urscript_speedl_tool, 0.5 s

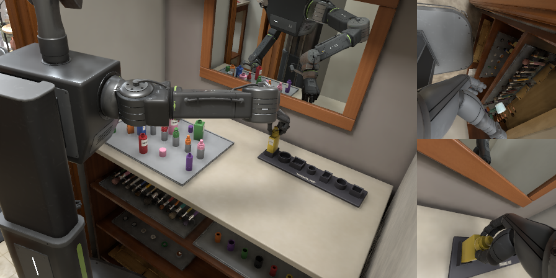R 309 688 1102, -1 100 -1, 96 1 29, 26, tips 13 19 105, 20 57 106, 5 57 105, -9 36 47, -18 35 42. L -426 907 941, 90 -22 37, -25 -97 3, 81, tips 13 10 103, 18 -89 104, 3 -90 105, -11 -90 102, -24 -88 86. Base. Camera 1621, 4 56 83, 100 -8 0

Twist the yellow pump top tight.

speedl(in_tool([-0.002, 0.000, 0.000, 0.00, -0.01, -1.72]), a=5) # right
rq_move(140) # right
set_thumb([0.000, -0.006, 0.000]) # right
set_index([0.000, 0.013, -0.002]) # right
set_middle([0.000, 0.009, 0.000]) # right
set_ring([0.000, -0.002, 0.012]) # right
set_little([0.000, -0.003, 0.009]) # right
speedl(in_tool([0.000, 0.000, 0.000, 0.00, 0.00, 0.00]), a=5) # left
rq_move(0) # left
set_thumb([0.000, 0.000, 0.000]) # left
set_index([0.000, 0.000, 0.000]) # left
set_middle([0.000, 0.000, 0.000]) # left
set_ring([0.000, 0.000, 0.000]) # left
set_little([0.000, 0.000, 0.000]) # left
set_base([0.000, 0.000, 0.000])
